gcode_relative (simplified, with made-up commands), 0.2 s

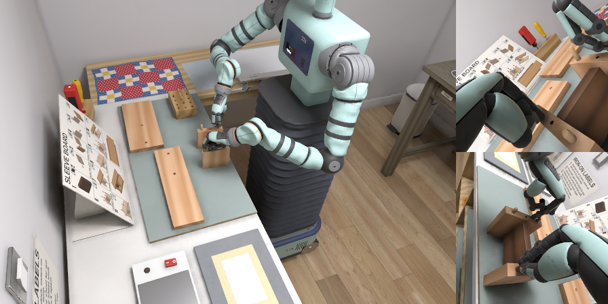R 365 9 986, 0 0 -100, 72 69 0, 0, tips 14 35 104, 20 42 105, 5 46 106. L 436 115 971, 24 -24 -94, -83 45 -33, 0, tips 17 -37 68, 16 -33 101, 5 -37 63. Base. Camera 746 980 1867, -29 -65 -70, -93 36 5

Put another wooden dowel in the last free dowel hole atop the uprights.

G4 P0
